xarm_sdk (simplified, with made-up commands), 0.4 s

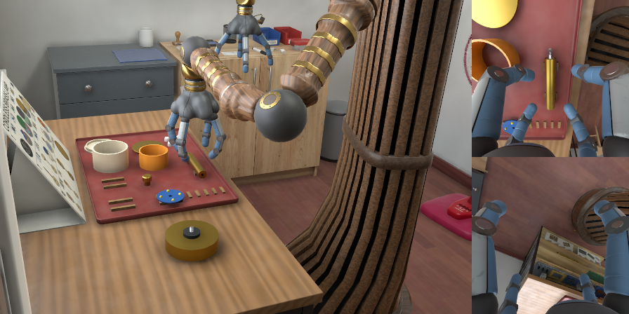R 297 -499 160, 0 0 -100, 0 100 0, 195, tips 0 -110 179, 109 0 179, 0 109 179, -109 0 179. L 492 126 62, 0 1 -100, -48 -87 0, 98, tips 0 64 179, 51 0 179, 0 -53 179, -54 0 179. Base. Camera 521 1506 681, -10 -90 -42, -100 9 4
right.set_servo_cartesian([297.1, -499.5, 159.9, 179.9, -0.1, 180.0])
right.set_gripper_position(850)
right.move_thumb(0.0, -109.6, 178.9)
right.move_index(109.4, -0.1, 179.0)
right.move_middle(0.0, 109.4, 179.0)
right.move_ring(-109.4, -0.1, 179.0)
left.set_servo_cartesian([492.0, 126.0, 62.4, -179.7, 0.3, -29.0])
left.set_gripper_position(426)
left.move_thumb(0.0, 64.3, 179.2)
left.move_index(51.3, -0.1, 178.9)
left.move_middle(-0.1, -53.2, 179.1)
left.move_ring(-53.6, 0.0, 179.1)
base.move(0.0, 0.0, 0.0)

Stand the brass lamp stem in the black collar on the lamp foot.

right.set_servo_cartesian([297.1, -499.5, 159.8, 179.9, -0.2, 180.0])
right.move_index(109.3, -0.1, 179.0)
right.move_middle(0.0, 109.3, 179.0)
right.move_ring(-109.3, -0.1, 179.0)
left.set_servo_cartesian([492.3, 126.2, 62.6, -179.8, 0.0, -28.9])
left.set_gripper_position(287)
left.move_thumb(0.0, 43.2, 179.3)
left.move_index(39.8, -0.1, 178.9)
left.move_middle(-0.1, -41.2, 179.1)
left.move_ring(-40.6, 0.0, 179.2)
base.move(0.1, 0.0, 0.0)
